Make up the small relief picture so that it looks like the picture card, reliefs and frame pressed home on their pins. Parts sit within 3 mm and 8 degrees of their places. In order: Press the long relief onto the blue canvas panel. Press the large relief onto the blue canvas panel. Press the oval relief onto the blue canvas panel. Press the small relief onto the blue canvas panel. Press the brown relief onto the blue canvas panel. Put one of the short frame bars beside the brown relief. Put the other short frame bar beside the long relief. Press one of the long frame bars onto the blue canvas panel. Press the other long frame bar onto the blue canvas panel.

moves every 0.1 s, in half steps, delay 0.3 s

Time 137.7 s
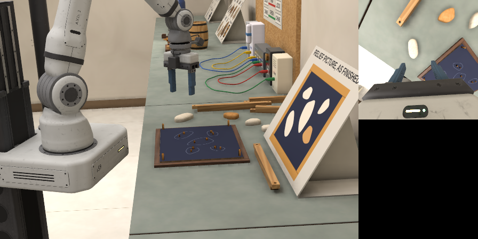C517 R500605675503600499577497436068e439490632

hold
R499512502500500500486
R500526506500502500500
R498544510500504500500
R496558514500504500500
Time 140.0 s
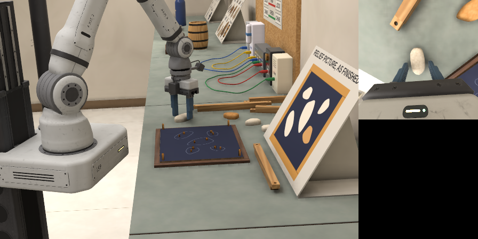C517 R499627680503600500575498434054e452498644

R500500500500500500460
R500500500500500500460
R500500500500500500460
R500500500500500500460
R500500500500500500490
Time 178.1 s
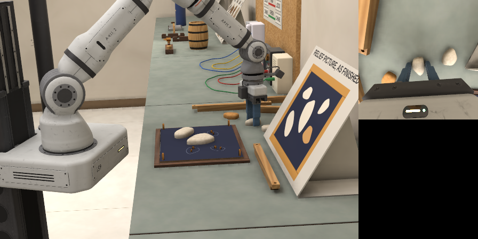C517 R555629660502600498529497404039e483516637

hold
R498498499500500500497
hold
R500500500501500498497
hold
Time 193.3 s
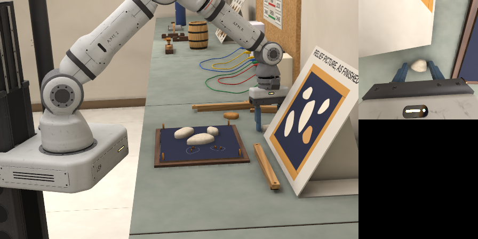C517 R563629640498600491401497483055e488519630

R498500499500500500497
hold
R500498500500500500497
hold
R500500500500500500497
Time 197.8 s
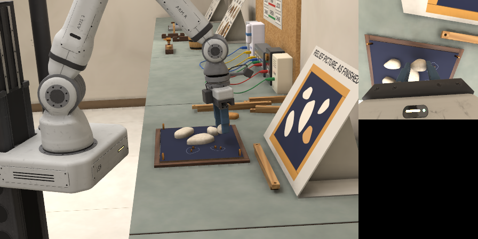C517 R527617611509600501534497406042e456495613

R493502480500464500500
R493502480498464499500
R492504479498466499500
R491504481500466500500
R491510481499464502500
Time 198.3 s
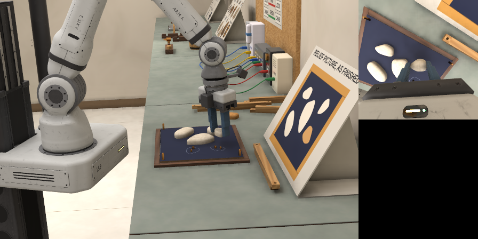C517 R525618607509600504560498420042e456495611

R493514482499466502500
R493516486500476500500
R495516491500486500500
R497510497500492500500
hold
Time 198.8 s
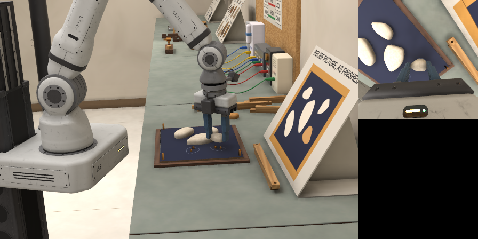C517 R523621602507600506584498446042e457495608

hold
R500500500
R501504498
R501506498
R500504500
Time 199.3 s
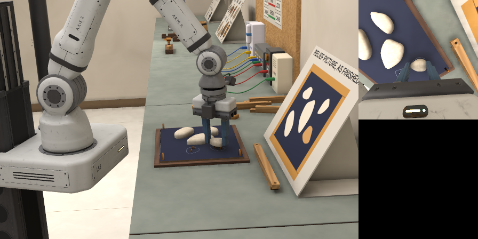C517 R522623601507600506586497450042e458496607

R500502500
R500502500
R500502500
R500502500
R500502500
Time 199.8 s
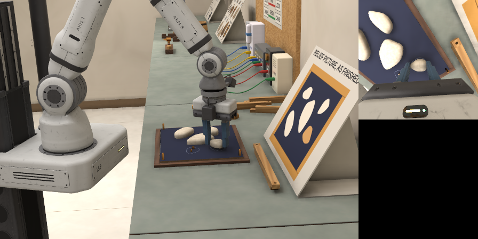C517 R522624601507600506586497450042e459496607

R500502500
hold
R498504499
hold
R500500500
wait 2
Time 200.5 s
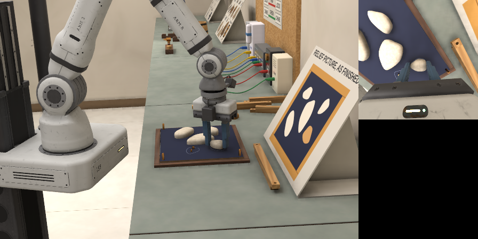C517 R522625601507600506587497450042e460497607

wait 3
R500500500500498500495
hold
R498502499
hold
R500502500
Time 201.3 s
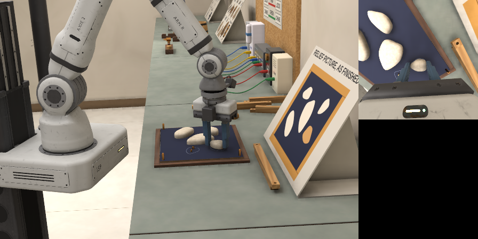C517 R522624601506600506587498451042e460497607

R500502500
R500502500
R499502502
hold
hold
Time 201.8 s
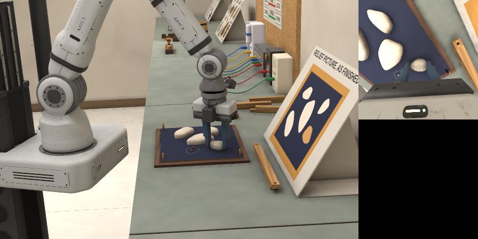C517 R522625601506600506587498451042e460497607

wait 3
R498500499500500500492
R498502499
R500504500
R500504500
R500504500
R499506502
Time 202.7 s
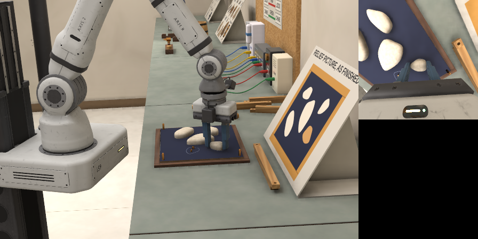C517 R522625601507600506587497451042e460497607

hold
R499508502
R499510502
hold
R500512500
R500514500
R500516500
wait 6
R499514502
R499510502
R499508502
R499504502
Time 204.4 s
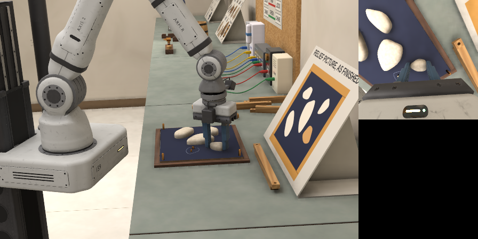C517 R522626601507600506587497451042e461497607

R499502502
R499500502
R499498502
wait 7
R500500500500500500515
R500500500500500500507
hold
hold
hold
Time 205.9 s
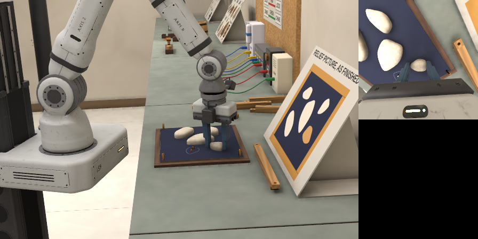C517 R522626601507600506587497451042e460497607

hold
R500486500500502500500
R499470502500506500500
R501458509499514502500
R503456519497522501500
R509466536497528501500
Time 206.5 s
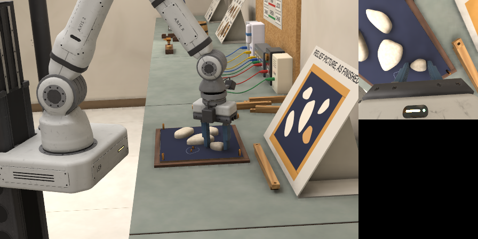C517 R522624601507600506586497449049e458496607

R512480553499530502500
R517490563499532502500
R515492567499532502503
R515494572499532502500
R516494574499534502500
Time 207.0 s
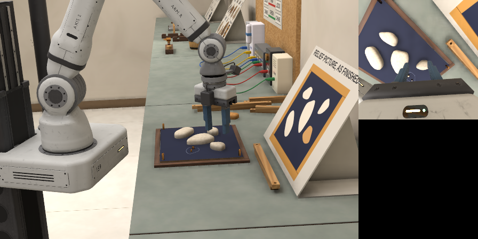C517 R524615610507600503572497431049e454494613

R516496574499534502500
R514496573499532502500
R515498572501532503500
R517498568502534501500
R515500563500534500500
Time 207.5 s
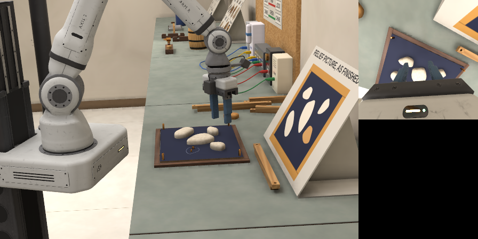C517 R529614629505600499548497412052e457495621

R514500560500532500500
R514502558502532501500
R514504554502534501500
R514504554500534500500
R512504555499532502500
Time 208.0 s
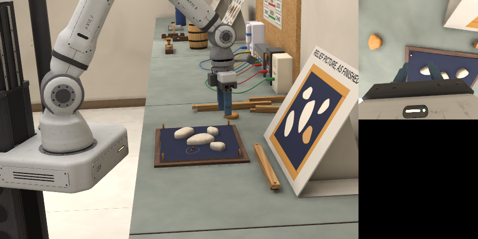C517 R532614644504600498522497403052e460497627

R512506555501532503500
R513508556502532501500
R514510560500532500500
R515512563500532500500
R516520565502530501500
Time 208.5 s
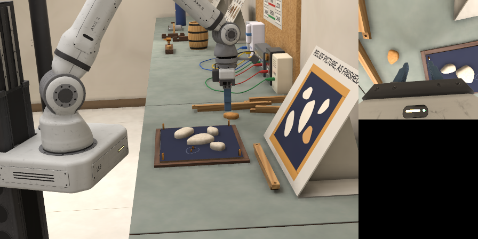C517 R536615660502600497488497401052e466502635

R515526563503524499500
R512526544501514498500
R506520522500508500500
R502510510
hold
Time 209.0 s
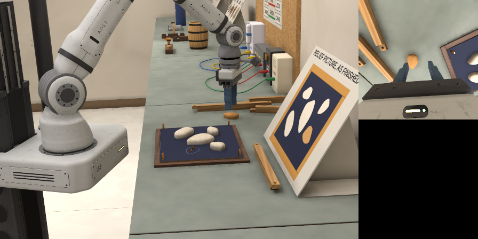C517 R539620675501600497464497407052e471508643

hold
hold
hold
R499502497
R499506497
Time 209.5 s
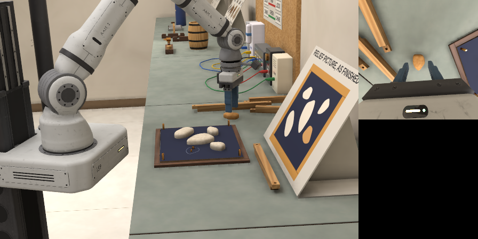C517 R540622678501600497461497408052e473510645

R500512500
R500516500500498500500
R498516499
R498516499
R500516500
R502516501
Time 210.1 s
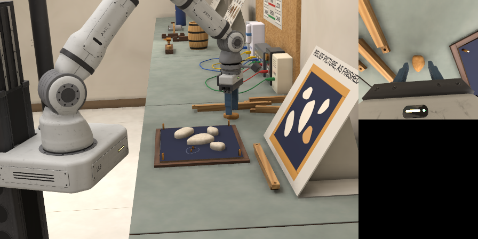C517 R540625678501600497462497408052e474511646

R500510500
R500506500
hold
hold
R500500500500500500497
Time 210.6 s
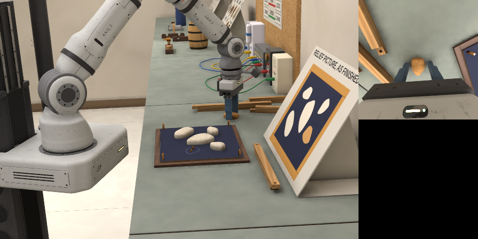C517 R540629678501600497462497408052e475512646

hold
hold
hold
R500498500500500500497
hold
R500500500500500500497
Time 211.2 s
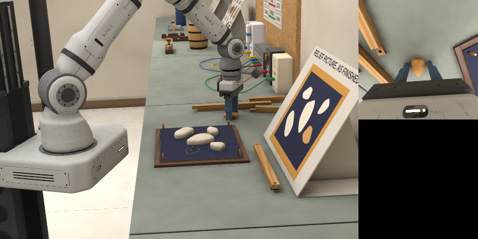C517 R540629678501600497462497408049e475513646

hold
R500500500500500500497
hold
R500498500500500500497
hold
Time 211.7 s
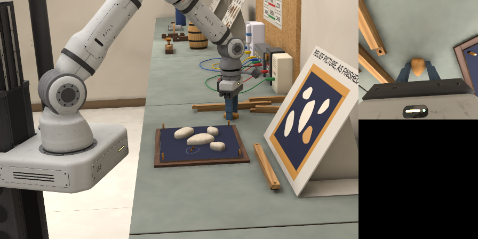C517 R540629678500600497462497408040e475513646

R498500499501500498497
hold
R500500500500500500497
hold
R500500500
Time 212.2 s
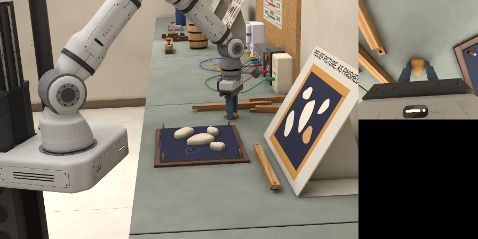C517 R540629678501600497462498408036e475512646

hold
hold
R499486497500498500500
R496472494500494500500
R493460486500484500500
R488458477500476500500
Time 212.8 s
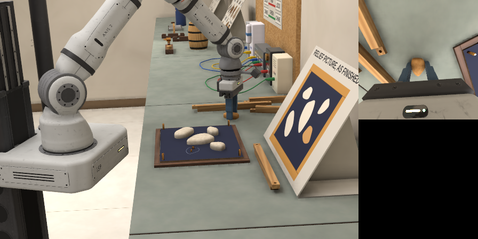C517 R540629678501600497462497408036e475512646

R484468467500470500500
R481480457500466500500
R480488450500466500500
R479490448500466500500
R477490447500466500500
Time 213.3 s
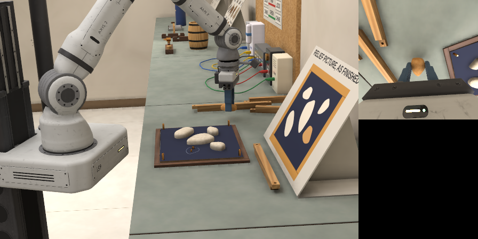C517 R537620672502600497481498402036e469505640

R475492446497466501500
R474494443497466501500
R474496443500466500500
R474496443500466500500
R476496444500466500500
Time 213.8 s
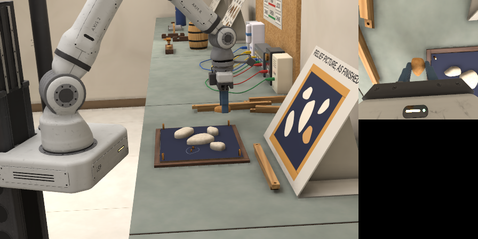C517 R532618660502600498510498401036e464501634

R477498447500466500500
R476500444499466502500
R476498444498466499500
R477500447498466499500
R478500449500464500500
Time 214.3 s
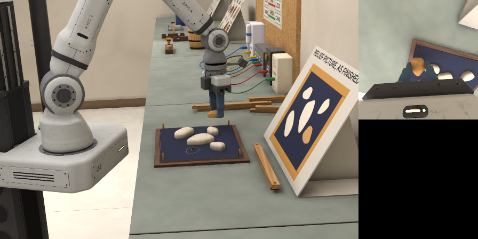C517 R525617644503600499544498410036e457496626

R478500449499464502500
R477500451500466500500
R477500451498466499500
R477500451498466499500
R478500449500466500500
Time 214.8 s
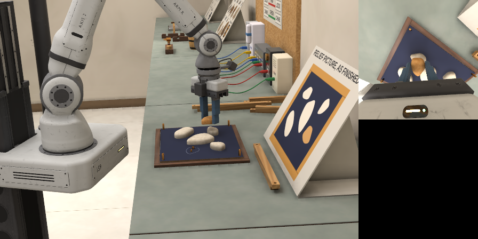C517 R519617632503600500568498427036e453494621

R477502447500466500500
R475504446499466502500
R476504444497466501500
R474506443498466499500
R475514442500470500500
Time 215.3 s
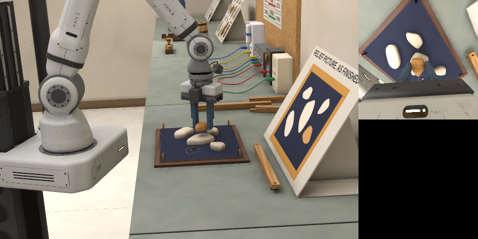C517 R512617617503600501589497455036e448491615

R476522444500476500500
R484522461500484500500
R492518479
R497510492
R499502497497500501500
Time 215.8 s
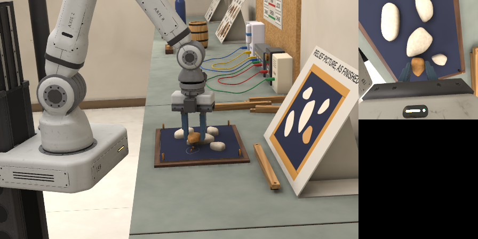C517 R506621604503600502598497479036e447491610

hold
hold
hold
R500500500
R500502500
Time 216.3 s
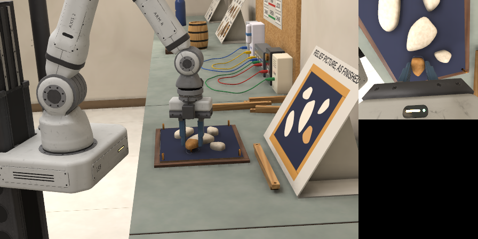C517 R505623601503600501598498482036e449492609

R500504500
hold
R500502500
R500502500
R500502500
R500502500
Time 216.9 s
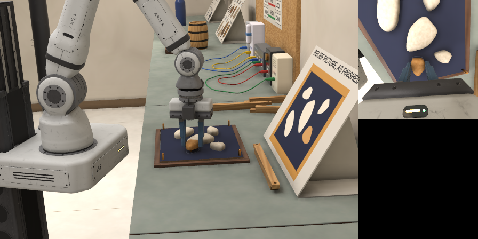C517 R505624601503600501598498482036e449492609

R500502500
R500502500
hold
R500502500
R500502500
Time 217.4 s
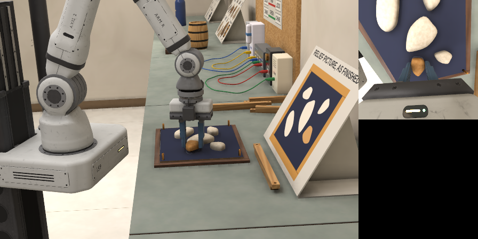C517 R505624601503600501598498482036e450492609

R500502500
R500502500
R500504500
hold
hold
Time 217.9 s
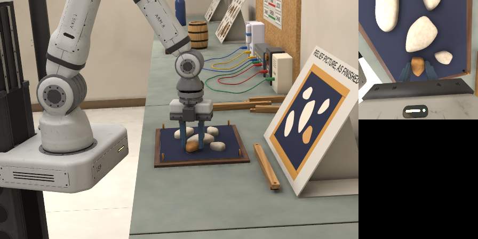C517 R505625601503600501598498482036e451492609

hold
R500500500501500498492
R500502500
R500504500
hold
R500504500
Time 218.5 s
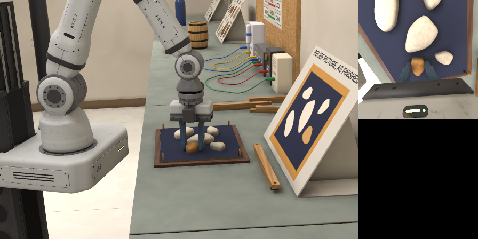C517 R505625601503600501598497482036e451493609

R500504500
R500506500
hold
R500508500
R500510500
R500512500
R500514500
hold
R500516500
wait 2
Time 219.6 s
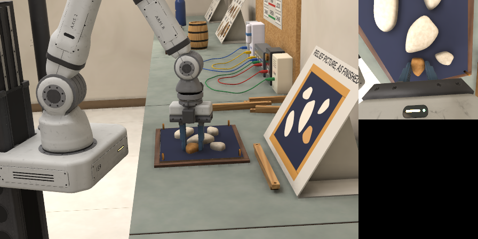C517 R505626601503600501598497482035e452493608

hold
hold
hold
R500512500
R500508500
R500504500
R500502500
R500500500
R500498500
R500496500
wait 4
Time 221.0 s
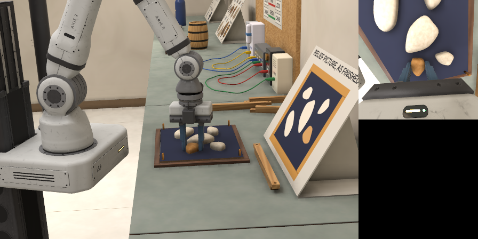C517 R505626601504600501598497482035e451493609

hold
hold
hold
R500498500499500502515
R500498500499500502508
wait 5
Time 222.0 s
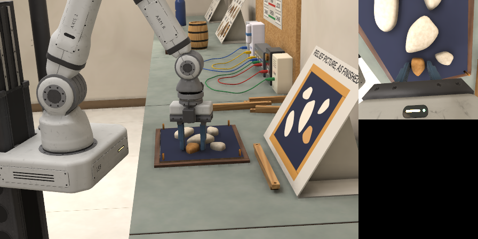C517 R505626601503600501598497483043e451493609

hold
R500486500500502500500
R501468503500506500500
R502456510501514498500
R507456518500524500500
R518466534502530501500
R527478548502530501500
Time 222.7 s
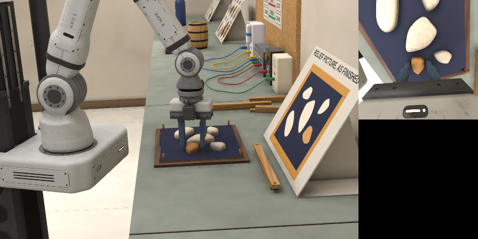C517 R505621602503600501598497479043e446491610

R535486561500532500500
R537488566500532500493
R540490569500530500500
R542492570500530500500
R544496571502530501500
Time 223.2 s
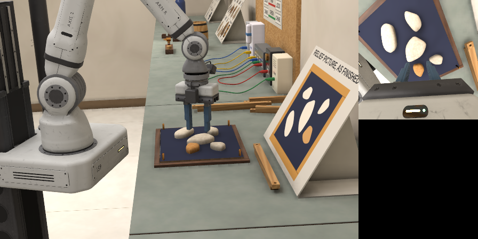C517 R511615611503600500590497456043e445490613

R545496569503530499500
R543498568501530498500
R543498568500530500500
R545498567502530501500
R547498568503530499500
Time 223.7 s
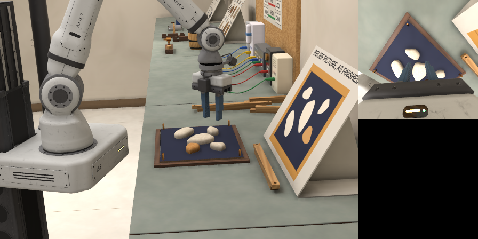C517 R522613629503600499574497432036e453493620

R546500565501530498500
R549500564500532500500
R552502561500532500500
R553502559501532498500
R555502560501532498500
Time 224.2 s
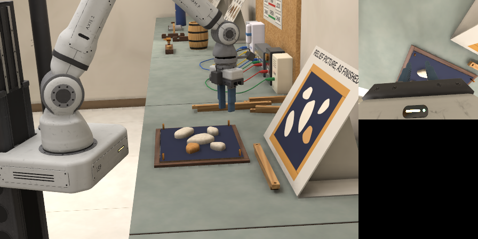C517 R536612649503600498549497413036e464500629

R557502559502532501500
R559504555502532501500
R559506555501530498500
R559508555501530498500
R559510555500530500500
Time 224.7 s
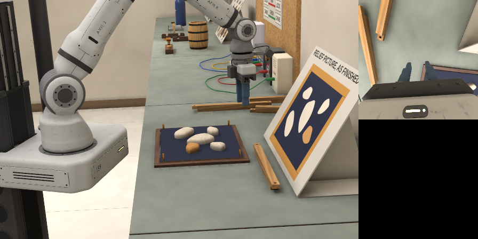C517 R549613663502600498524497403036e473507636

R559510555500530500500
R559512555501530498500
R558518553501530498500
R551524548500526500500
R535524535500518500500
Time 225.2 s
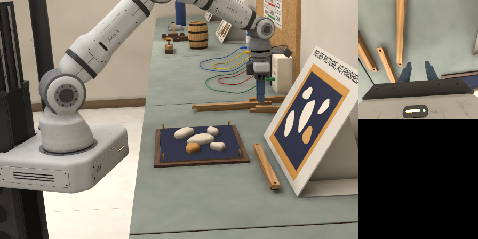C517 R566615679501600497492497400036e487524647

R519518517501510498500
R508508506
hold
R500502500
hold
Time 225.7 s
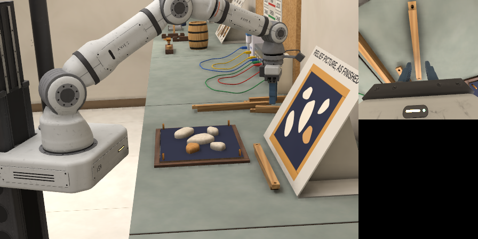C517 R576620687501600496475497403036e494537652

hold
hold
R500504500
R500510500
R500518500
R498522499
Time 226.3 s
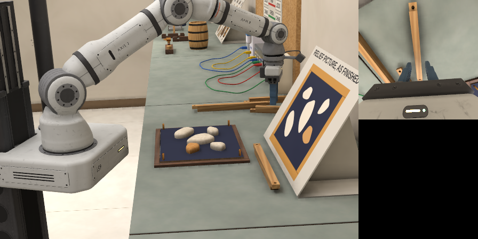C517 R576621688502600497475497403036e494537652

R498524499
R500524500
R500518500
R500512500
hold
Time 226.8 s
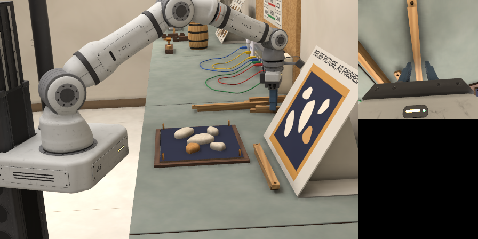C517 R576627688501600497475497403036e495539652

hold
R500498500500500500495
hold
R500500500
hold
R500500500500500500495
